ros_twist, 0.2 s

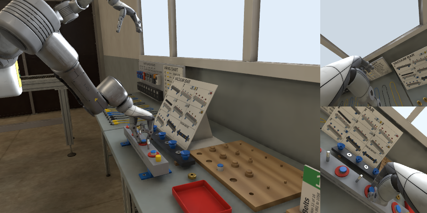R 485 -471 75, 0 0 -100, 98 -20 0, 7, tips 16 35 134, 16 68 136, 7 47 71, -11 44 63. L 674 -30 506, 0 0 -100, -100 0 0, 104, tips 9 10 133, 25 -112 135, 6 -113 135, -11 -113 131. Camera 85 -1242 415, 51 82 -24, 84 -54 -5

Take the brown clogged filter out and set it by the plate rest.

right_twist: {linear: {x: 0.000, y: 0.000, z: 0.000}, angular: {x: 0.00, y: 0.00, z: 0.00}}
right_gripper: {position: 0.008}
right_thumb: {thumb_x: -0.004, thumb_y: -0.039, thumb_z: 0.006}
right_index: {index_x: -0.006, index_y: 0.054, index_z: 0.010}
right_middle: {middle_x: 0.000, middle_y: 0.000, middle_z: 0.026}
right_ring: {ring_x: 0.000, ring_y: -0.005, ring_z: 0.031}
left_twist: {linear: {x: 0.000, y: 0.000, z: 0.000}, angular: {x: 0.00, y: 0.00, z: 0.00}}
left_gripper: {position: 0.104}
left_thumb: {thumb_x: 0.000, thumb_y: 0.000, thumb_z: 0.000}
left_index: {index_x: 0.000, index_y: 0.000, index_z: 0.000}
left_middle: {middle_x: 0.000, middle_y: 0.000, middle_z: 0.000}
left_ring: {ring_x: 0.000, ring_y: 0.000, ring_z: 0.000}
